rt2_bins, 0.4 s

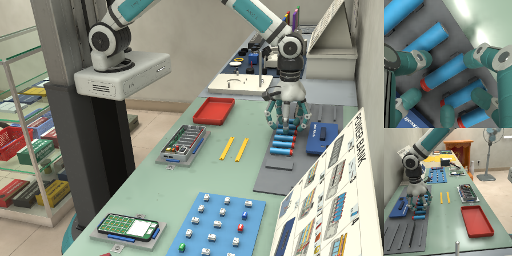R 670 81 797, 1 -5 -100, -17 98 -5, 59, tips 0 -41 146, 39 -13 146, 21 28 144, -22 28 144, -39 -13 146. Base. Camera 973 -1014 1343, -46 77 -44, 87 48 -7

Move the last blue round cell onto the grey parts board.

0 128 128 129 128 128 128 118 128 128 128 128 128 128 130 131 128 127 131 128 128 128 128 128 128 128
